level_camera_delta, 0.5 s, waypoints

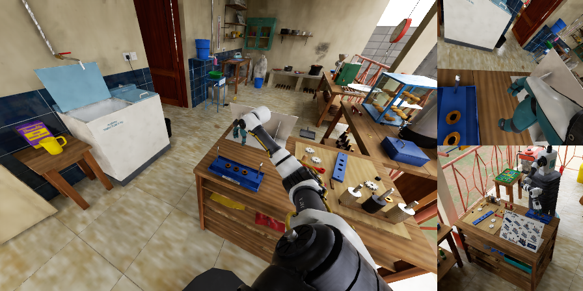R 132 475 663, 0 100 0, -38 -1 93, 62, tips 15 8 124, 24 85 125, 6 85 126, -10 40 66, -22 39 60. Base. Head -40 36. Camera 1432, 2 62 79, 100 -3 0

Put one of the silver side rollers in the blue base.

R516478520501497500500t500500500i500500500m500500500r500500500l500500500 B500500500
